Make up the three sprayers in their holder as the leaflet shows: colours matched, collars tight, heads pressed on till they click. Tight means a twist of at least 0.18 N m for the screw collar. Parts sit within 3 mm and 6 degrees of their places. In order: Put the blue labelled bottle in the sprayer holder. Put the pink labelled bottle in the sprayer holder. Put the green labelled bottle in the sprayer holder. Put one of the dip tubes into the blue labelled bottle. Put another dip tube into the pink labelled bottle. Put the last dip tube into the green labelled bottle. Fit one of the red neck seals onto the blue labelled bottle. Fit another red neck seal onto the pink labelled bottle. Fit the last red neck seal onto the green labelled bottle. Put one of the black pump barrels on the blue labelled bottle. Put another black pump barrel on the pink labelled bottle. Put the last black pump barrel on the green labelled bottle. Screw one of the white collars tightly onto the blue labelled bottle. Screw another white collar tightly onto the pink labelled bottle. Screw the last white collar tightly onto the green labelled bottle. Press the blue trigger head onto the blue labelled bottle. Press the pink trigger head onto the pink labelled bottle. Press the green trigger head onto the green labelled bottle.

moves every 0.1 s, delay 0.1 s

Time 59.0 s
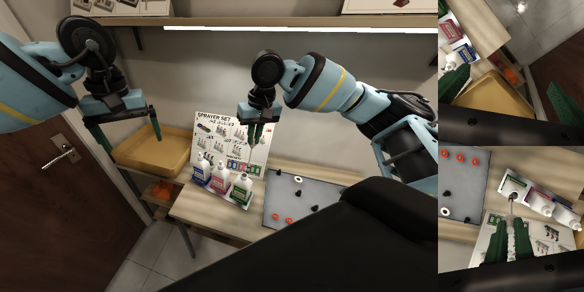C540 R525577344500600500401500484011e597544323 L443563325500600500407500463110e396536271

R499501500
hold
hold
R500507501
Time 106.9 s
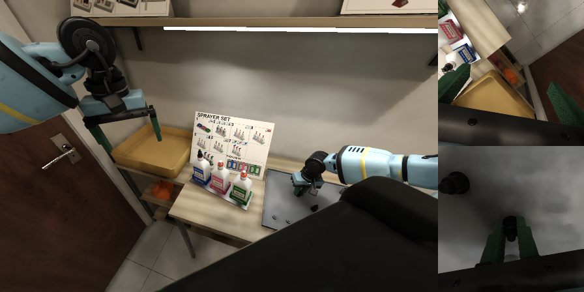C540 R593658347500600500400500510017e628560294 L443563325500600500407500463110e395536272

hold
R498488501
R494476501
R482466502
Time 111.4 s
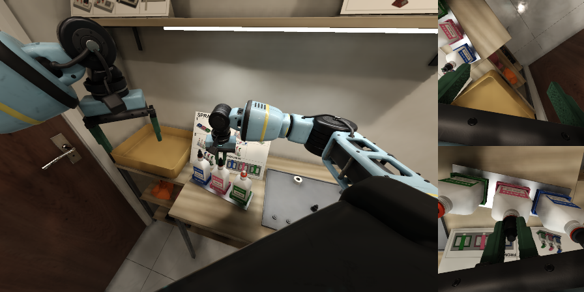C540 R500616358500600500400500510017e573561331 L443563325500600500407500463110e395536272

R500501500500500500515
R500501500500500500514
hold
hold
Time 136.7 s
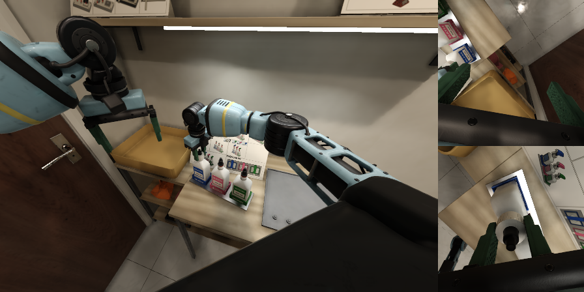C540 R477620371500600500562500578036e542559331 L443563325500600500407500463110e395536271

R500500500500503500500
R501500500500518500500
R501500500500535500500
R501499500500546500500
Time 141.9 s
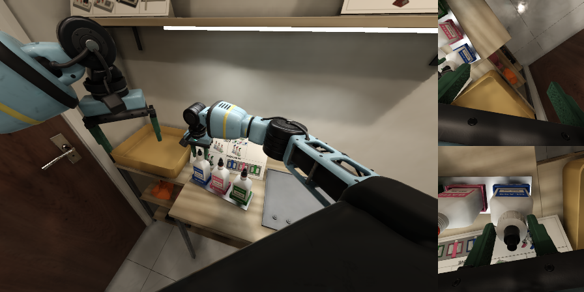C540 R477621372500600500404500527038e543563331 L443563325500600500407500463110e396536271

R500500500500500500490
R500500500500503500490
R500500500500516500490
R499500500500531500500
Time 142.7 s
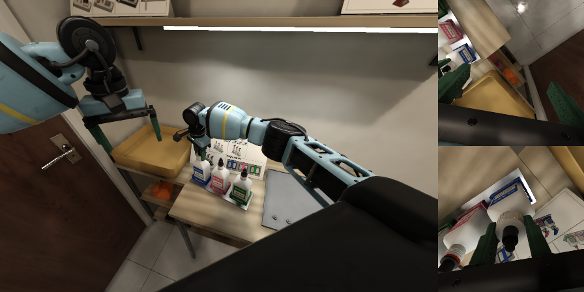C540 R477621371500600500440500580037e542564330 L443563325500600500407500463110e396536271

R500500499500528500500
R501500500500523500500
R500500500500518500500
R500500500500514500500
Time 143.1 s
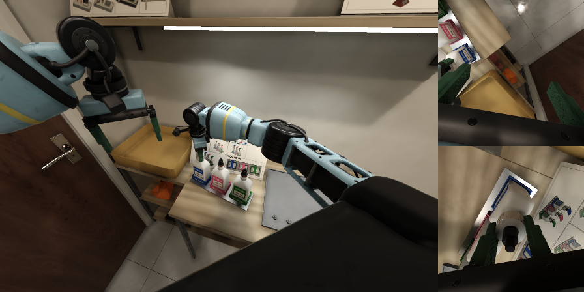C540 R477621371500600500476500597037e542565330 L443563325500600500407500463110e395536271

R500500500500509500500
hold
hold
R500500500500501500515
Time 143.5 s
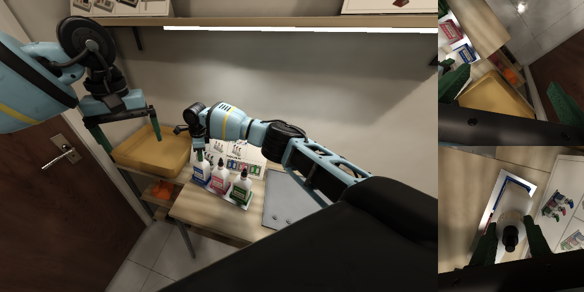C540 R477621371500600500485500599037e542566330 L443563325500600500407500463110e395536271

R500500500500501500514
hold
hold
R500498500
R499489499
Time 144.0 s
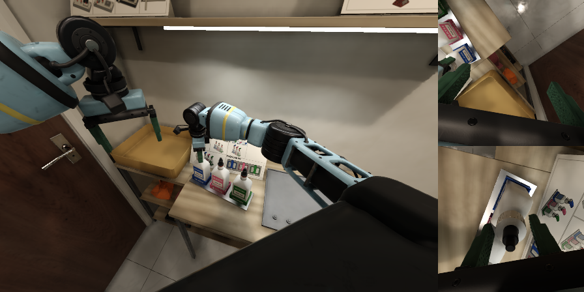C540 R477621371500600500486500599051e542566330 L443563325500600500407500463110e395536271

R500478498500498500500
R505466494500492500506e511481505
R512459488500485500500
R524466478500478500500
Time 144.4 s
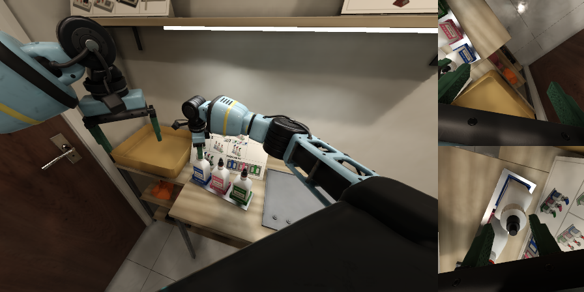C540 R478612370500600500481500598054e544561331 L443563325500600500407500463110e396536271

R535479469500473500497
R543494464500468500500
R546506462499465500500
R547515461499464499500e555507490
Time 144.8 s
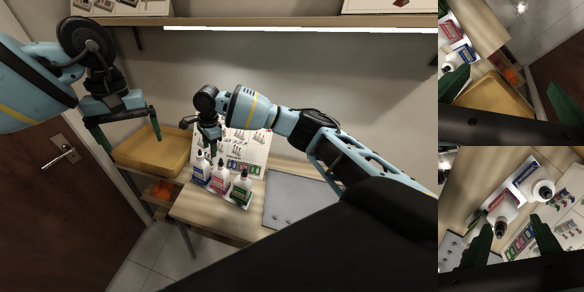C540 R494602356500600501439499579054e570560332 L443563325500600500407500463110e395536271

R548521462499463499500e554506486
R549524465499463499500
R550527468499463500500
R551526472499463500500
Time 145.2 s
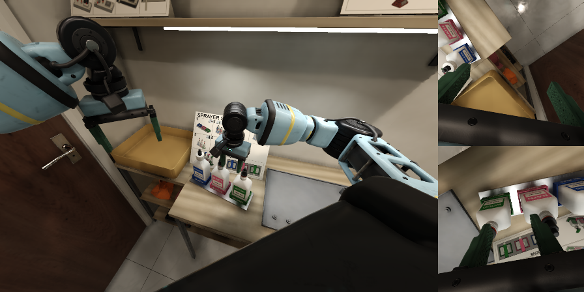C540 R512610342500600501409500541054e588562327 L443563325500600500407500463110e395537272

R552525474499463499500
R554525476499463499500
R555524479499464500500
R554523479499464500500
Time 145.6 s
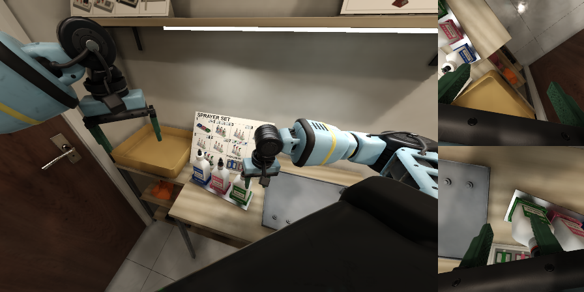C540 R538622329500600500402500479054e616562309 L443563325500600500407500463110e395536271

R552521477500464500500
R551523476500463500500
R552526475500463499500
R553525475500464499500
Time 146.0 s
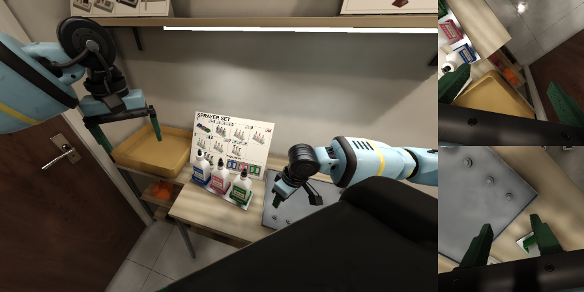C540 R559631320500600500423500436054e629557294 L443563325500600500407500463110e395536271

R553522476500465500500
R553522477500470500500e515476459
R549522479500476500500
R538518485500485500500
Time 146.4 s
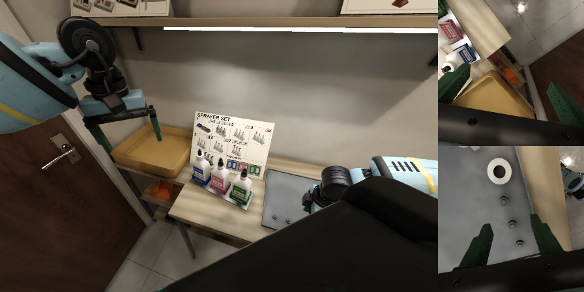C540 R582642310500600500464500407054e638546275 L443563325500600500407500463110e395536272

R527512490500493500500
R514505496500497500500
hold
R500500500
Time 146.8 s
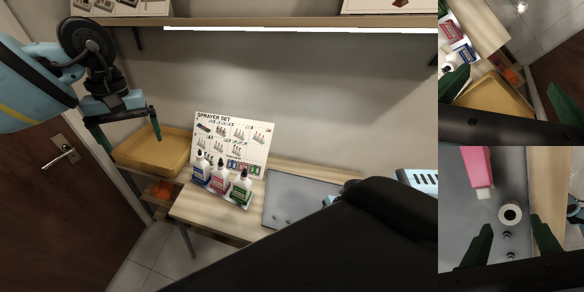C540 R595647305500600500479500402054e639541268 L443563325500600500407500463110e395536271

hold
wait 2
R500508500
R501516500
R502520500
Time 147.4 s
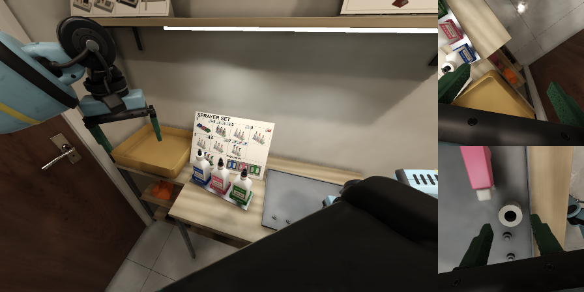C540 R595649305500600500479500402054e639541269 L443563325500600500407500463110e395536272

R503521500
R502517500
R501511500
R501506500
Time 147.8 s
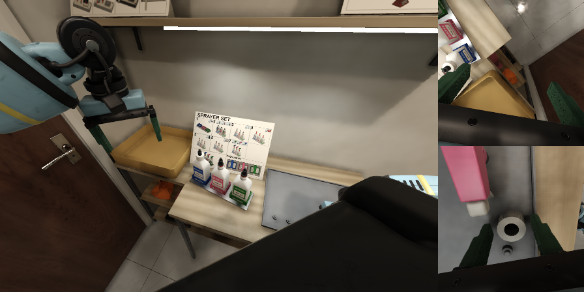C540 R595657305500600500479500402054e638545274 L443563325500600500407500463110e395536271

hold
R500502500500500499460
R500502500500500499460
R501502504502500500460
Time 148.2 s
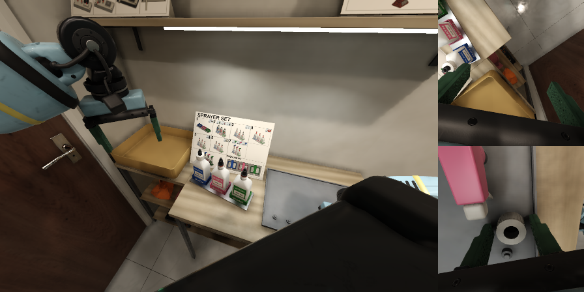C540 R596658304500600499479499402045e638546275 L443563325500600500407500463110e396536272

R501502502501500500490
R501502502501500500490
R501501502500500500490
hold
hold
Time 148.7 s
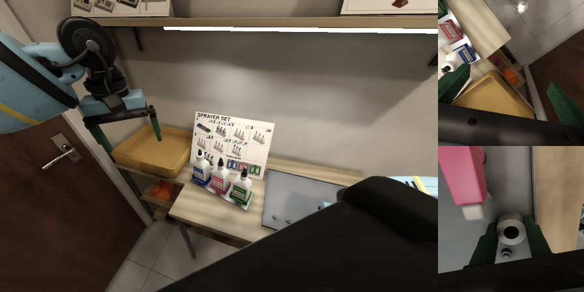C540 R596658305500600499479499402037e638546275 L443563325500600500407500463110e396536272

hold
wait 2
R499491502501499500500
R495480504501496500500
R484469508500486500500
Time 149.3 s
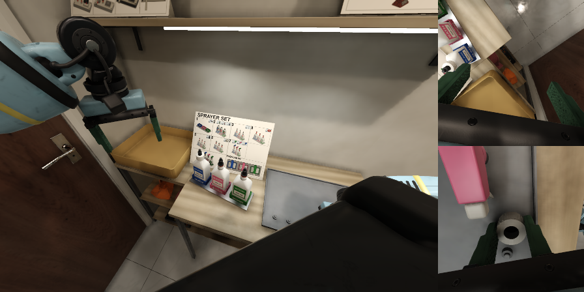C540 R595655305500600500481500402037e638544273 L443563325500600500407500463110e395536271

R474462514499475500500
R465461519499466500500
R458462522500459500500
R456464524500457500500
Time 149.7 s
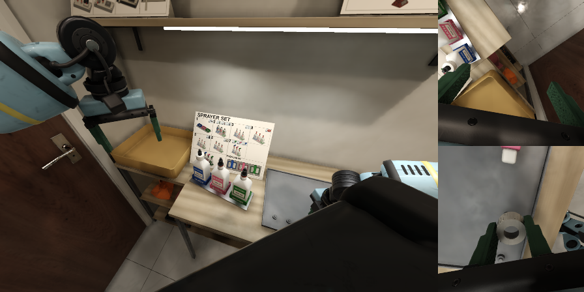C540 R585641311500600500515500401037e638544274 L443563325500600500407500463110e396536272

R455465525500457500500
R453466526500456500500
R453466526500456500500
R454465526500456500500e471516545
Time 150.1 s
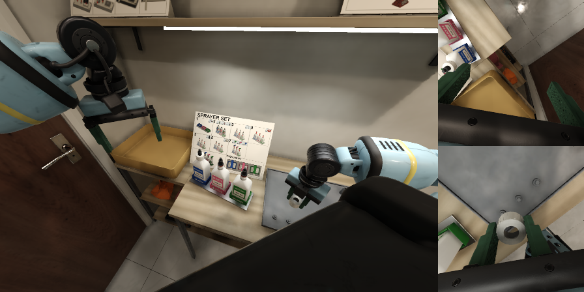C540 R565626322500600500572500431037e632552288 L443563325500600500407500463110e395536272

R455466525500457500500e467509544
R455468525500457500500
R454470525500457500500
R452477527500457500500
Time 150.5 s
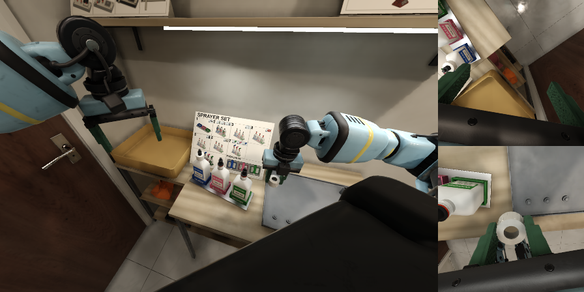C540 R545610333500600500600500491037e618558308 L443563326500600501407500463110e395536272

R450482531500457500500
R448488533500457500500
R448492533500458501500e447497528
R450497531501464501500e449495522
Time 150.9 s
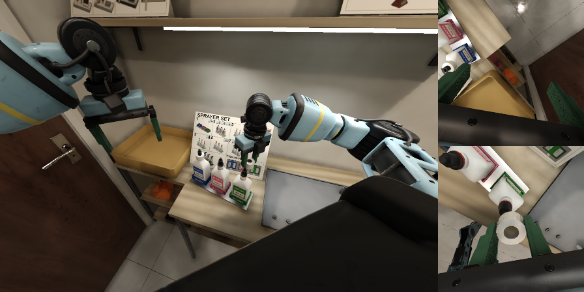C540 R520602348500600499580500560037e590559327 L443563325500600500407500463110e395537272

R453501529501470501500
R465502521501482500500
R478503512501492500500
R490502505
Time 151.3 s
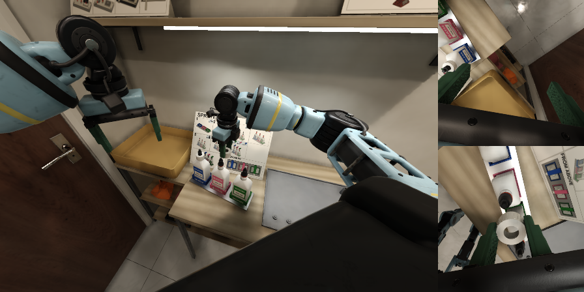C540 R504601358501600499553501585037e575558331 L443563325500600500407500463110e396536271

hold
hold
hold
R499510500
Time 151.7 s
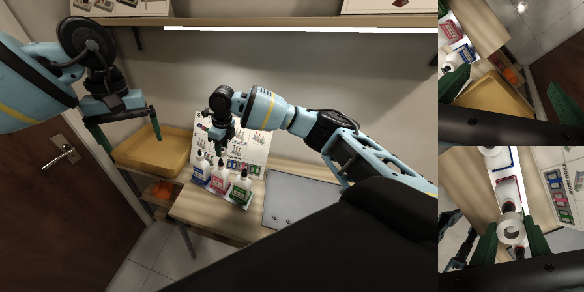C540 R501601359500600500551500586037e572558332 L443563325500600500407500463110e395536271

R498519500
R499524500500497500500
R499524500500495500500
R500520499
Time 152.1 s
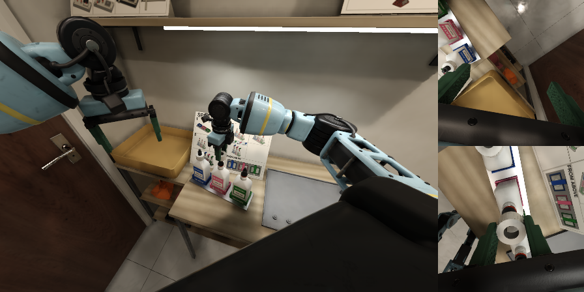C540 R500610359500600500549500587037e572563331 L443563325500600500407500463110e396536271

R500514499500499500500
R500510500
R499509499
R499509499
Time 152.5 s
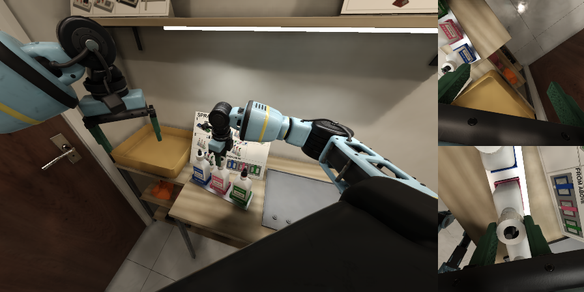C540 R500615359500600500547500588037e572565331 L443563325500600500407500463110e395536272

R499512500
R499514500
R500515501500500499500
R500507501
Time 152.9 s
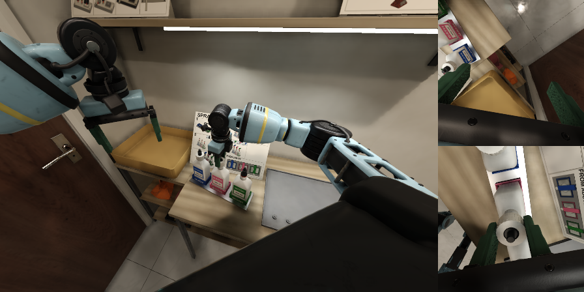C540 R500619358501600499547500588036e571566331 L443564325500600500407500463110e396537272

hold
hold
hold
R501500501500518500500
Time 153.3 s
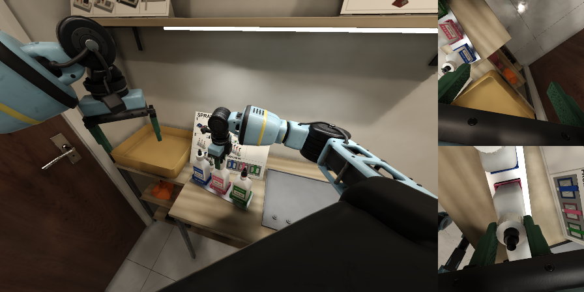C540 R500619359501600500547500588036e571566331 L443563325500600500407500463110e395536272

R501500500500537501500
R501500500500547500500e501501499
R500500500500551500500
R500500500500554500500
